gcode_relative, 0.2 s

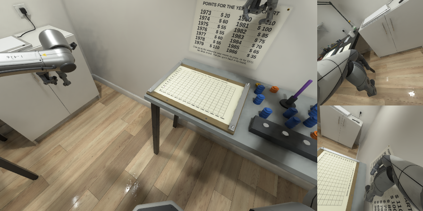R 697 -449 1097, -1 0 -100, 87 50 -1, 22, tips 15 24 122, 17 77 124, 7 47 80, -11 43 71. L 700 393 858, 0 0 -100, -26 -97 0, 21, tips 15 -25 122, 17 -77 124, 6 -47 80, -11 -44 71. Base. Camera 135 -7 1274, 67 -8 -74, -12 -99 0

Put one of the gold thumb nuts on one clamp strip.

T1 G91 G1 X-0.1 Y-0.5 Z-0.2 A0.0 B0.0 C0.0 S22.0
T2 G91 G1 X0.0 Y-0.4 Z0.2 A0.0 B0.0 C0.0 S21.0
M100 (base) 6.1 -22.4 -4.4
